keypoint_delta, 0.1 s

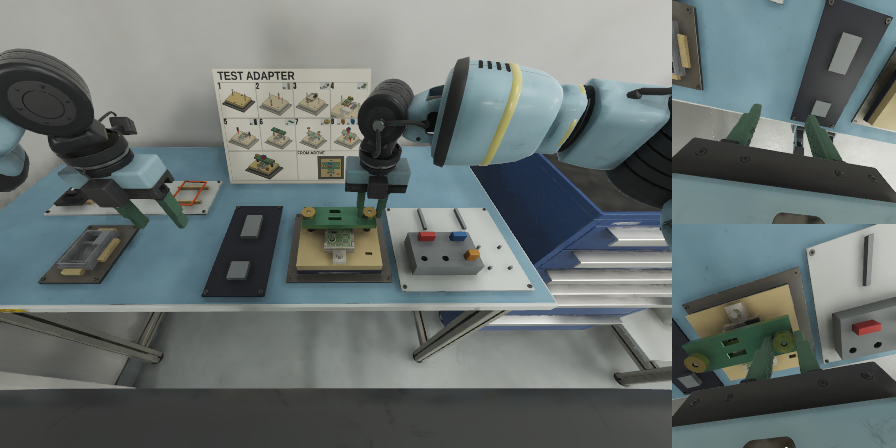R 73 352 332, 0 100 0, 100 0 -4, 29. L -314 303 263, 0 100 0, 100 0 1, 62. Base. Head 0 50. Camera 1304, 0 77 64, 100 0 0

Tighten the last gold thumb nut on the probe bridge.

R500500500529500500471500500 L500499500500499500500499500 B500500500 E501499
